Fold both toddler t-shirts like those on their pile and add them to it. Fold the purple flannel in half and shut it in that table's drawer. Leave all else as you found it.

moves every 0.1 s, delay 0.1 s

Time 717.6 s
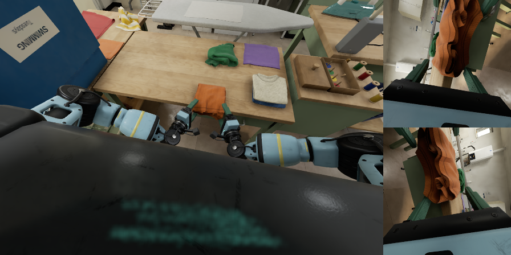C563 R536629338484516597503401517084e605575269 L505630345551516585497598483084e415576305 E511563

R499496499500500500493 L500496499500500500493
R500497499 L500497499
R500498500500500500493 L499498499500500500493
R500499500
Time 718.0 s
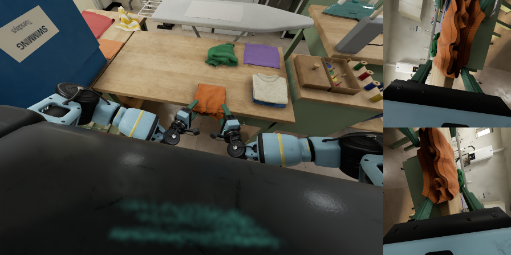C563 R536628338484516597503402517070e606574269 L505628344551517584496598483070e414574306 E511563

R500500500500500500493 L500500500500500500493
R500500500
R500500500501500500493 L500500500500500500493
Re498498502
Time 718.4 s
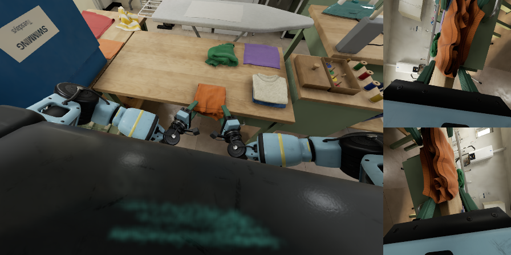C563 R536628338484517597503402517056e606574269 L505628344551517584496598483056e414574306 E511563

R500500500500500500493 L500500500500500500493
hold
R500501499500500500493 L500501500500500500493
L500500500
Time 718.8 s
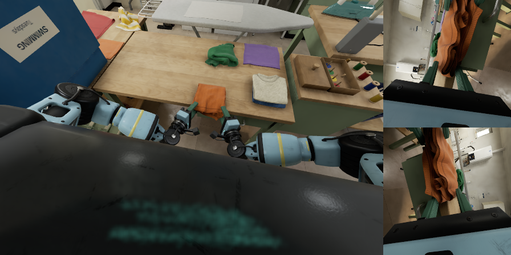C563 R536628338484516597503401517042e605574269 L505628344551517584496598483042e414574306 E511563

R500500500500500500493 L500500500500500500493
hold
R500500500500500500493 L500500500500500500493
hold
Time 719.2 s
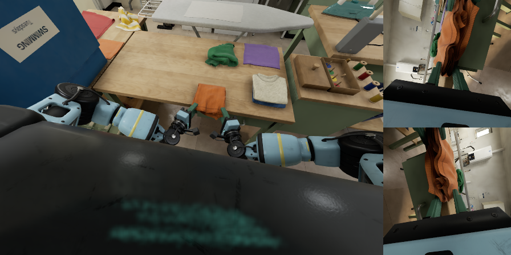C563 R536628338484516597503401516028e605574269 L505628344551517584496598483028e414574306 E511563

R500500500500500500493 L500500500500500500493
hold
R500500500500500500495 L500500500500500500494
hold
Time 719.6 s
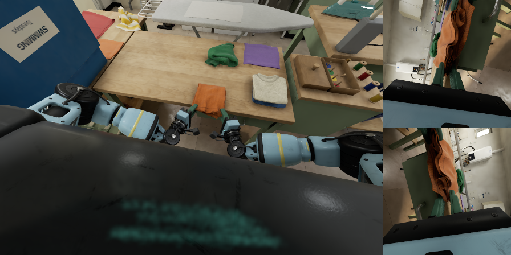C563 R536628338484516597503401516014e605574269 L505628344551517584496598483015e414574306 E511563

R500500500500500500497 L500500500500500500497
hold
hold
hold
R500500500499500500497 L500500500500500500497
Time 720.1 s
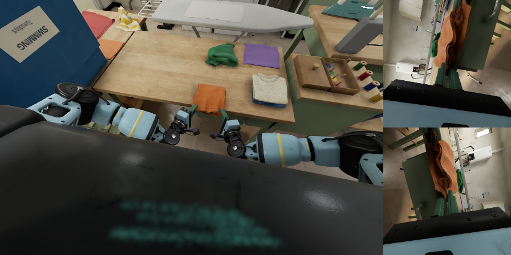C563 R536628338484516597503401516006e605574269 L505628344551516584497598483008e414574306 E511563

R500500500499500500504 L500500500500500500504
hold
hold
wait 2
R500493501495500501500 L500492501494500501500
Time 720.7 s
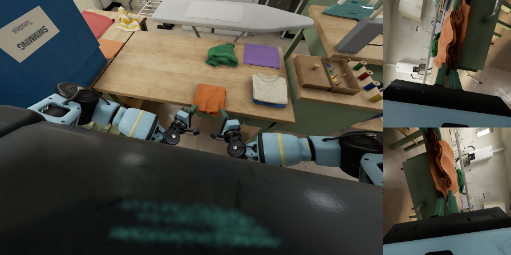C563 R536628338484516597503402517006e605574269 L505628344551516584497598483008e414574306 E511563

R500485502489500502500 L500484501488500502500
R500478503485500503500 L500477502485500503500
R500476502483500504500e512466507 L500477501484500504500e491466511
R501476502483500504500e510463507 L500476503484500504500e493463511
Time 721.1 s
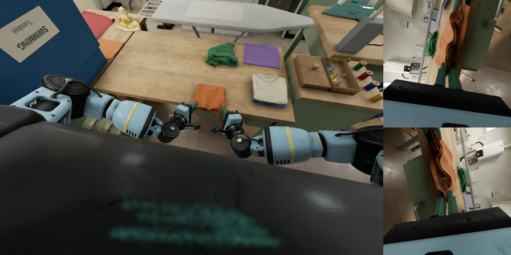C563 R536622339484529594505405530006e609567270 L505622344550530581494595469008e411567308 E511563

R502478503484500503500 L500478503484500503500e495465508
R502478505485500503500 L501479504484500503500e497465507
R502479505484500503500 L502480505484500503500e500464506
R502480505484500503500 L502479506484500503500
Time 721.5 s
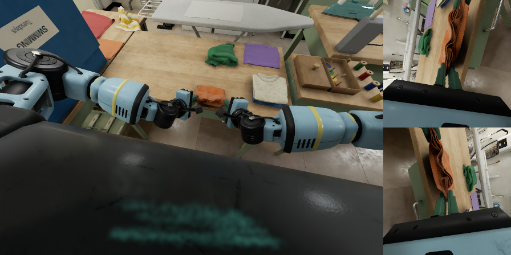C563 R537612340481550585510415552006e613551273 L505612346548550572490584447008e409551312 E511563

R501479504484500503500 L501479505484500503500
R501480502484500503500 L499481502484500504500
R501479501484500503500 L499479501485500504500
R500478500484500503500 L500478500484500503500
